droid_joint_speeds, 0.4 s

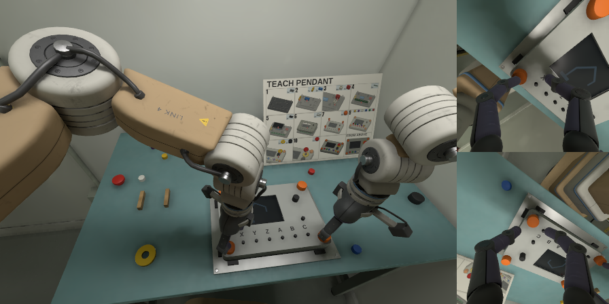R joints 110 32 -114 127 -70 5 52, 309 -227 109, 0 0 -100, -65 76 0, 40, tips 0 -28 146, 0 28 147. L joints 103 -13 -110 95 -66 10 -12, 288 2 74, -2 1 -100, 87 -50 -2, 41, tips 0 29 146, 0 -29 144. Torso joints 533. Base. Camera 97 4 564, 69 5 -72, 7 -100 0

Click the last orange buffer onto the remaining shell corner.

[0.00, 0.00, 0.00, 0.02, 0.00, -0.01, 0.02, 0.68, 0.000, 0.000, 0.000, 0.000, 0.000, 0.000, 0.07, 0.08, 0.14, 0.36, -0.09, -0.05, 0.28, 0.69, 0.000, 0.000, 0.000, 0.000, 0.001, 0.003, 0.001, 0.000, 0.000, 0.000]
